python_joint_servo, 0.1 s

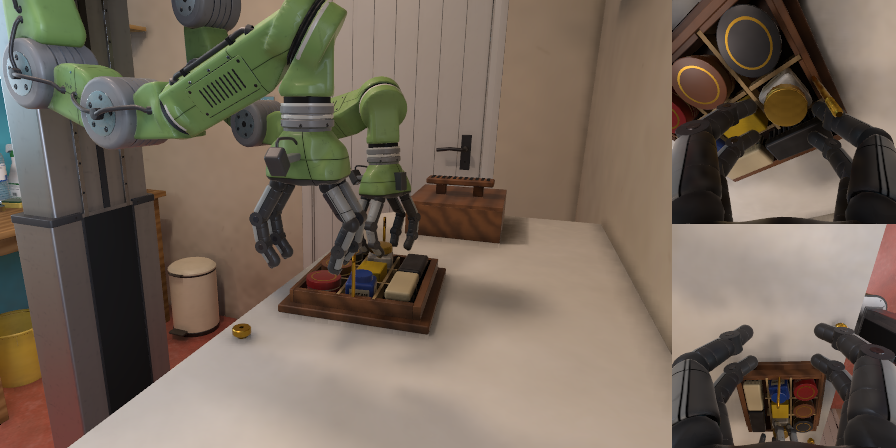R joints 7 -1 61 54 118 150 -72, 534 -252 149, 0 0 -100, -100 -6 0, 61, tips 19 -38 146, 18 38 147, -18 37 147, -18 -38 146. L joints -16 2 46 57 139 123 33, 546 60 72, 9 -5 -99, 51 86 0, 54, tips 18 35 146, 18 -35 146, -18 -35 147, -18 35 147. Torso joints 848. Base. Camera 763 -740 333, -36 90 -26, 93 37 0
right.servo_j([0.117, -0.021, 1.066, 0.940, 2.063, 2.614, -1.255])
right.gripper.move(0.061)
right.move_thumb(0.019, -0.038, 0.146)
right.move_index(0.018, 0.038, 0.147)
right.move_middle(-0.018, 0.037, 0.147)
right.move_ring(-0.018, -0.038, 0.146)
left.servo_j([-0.273, 0.033, 0.803, 0.993, 2.427, 2.147, 0.574])
left.gripper.move(0.054)
left.move_thumb(0.018, 0.035, 0.146)
left.move_index(0.018, -0.035, 0.146)
left.move_middle(-0.018, -0.035, 0.147)
left.move_ring(-0.018, 0.035, 0.147)
torso.move(0.848)
base.move(0.000, 0.000, 0.000)

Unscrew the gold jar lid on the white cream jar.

right.gripper.move(0.060)
right.move_thumb(0.018, -0.039, 0.146)
right.move_middle(-0.018, 0.037, 0.146)
right.move_ring(-0.018, -0.037, 0.146)
left.servo_j([-0.270, 0.029, 0.826, 0.967, 2.445, 2.149, 0.363])
left.move_index(0.018, -0.036, 0.146)
left.move_ring(-0.018, 0.035, 0.146)
